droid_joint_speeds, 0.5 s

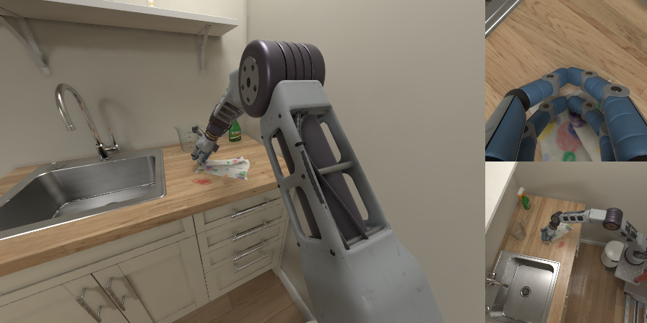R joints -8 38 78 34 45 25, 1035 203 947, 33 45 -83, 80 -60 -1, 0, tips 18 -3 147, 18 7 148, -18 8 148, -18 -5 147. Torso joints 294. Base. Head -14 28. Camera 332 168 1294, 86 -22 -47, -25 -97 0

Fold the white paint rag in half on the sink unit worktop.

[-0.03, 0.02, -0.07, -0.02, 0.04, 0.00, 1.00, 0.000, 0.000, 0.000, 0.000, 0.000, 0.000, 0.000, 0.000, 0.000, 0.000, 0.000, 0.000, 0.000, 0.000, 0.000, 0.000, 0.00, 0.00]
